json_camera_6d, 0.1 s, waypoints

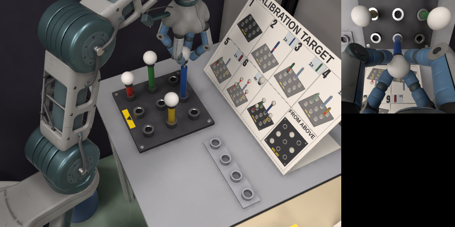R 36 -157 903, 0 61 80, 33 -75 57, 30, tips 0 -25 156, 26 0 156, 0 24 157, -23 0 157. Base. Camera 823, -1 -61 -80
{"arm": {"position": [0.036, -0.157, 0.903], "rotation": [-0.943, -0.264, 0.205, 0.334, -0.750, 0.571], "gripper": 0.030, "thumb": [0.000, -0.025, 0.156], "index": [0.026, 0.000, 0.156], "middle": [0.000, 0.024, 0.157], "ring": [-0.023, 0.000, 0.157]}, "base": [0.000, 0.000, 0.000]}

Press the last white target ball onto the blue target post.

{"arm": {"position": [0.038, -0.150, 0.908], "rotation": [-0.942, -0.272, 0.195, 0.335, -0.758, 0.560], "gripper": 0.015, "thumb": [0.000, 0.001, 0.142], "index": [-0.015, 0.000, 0.128], "middle": [0.000, -0.017, 0.127], "ring": [0.018, 0.000, 0.127]}, "base": [-0.001, 0.000, 0.000]}
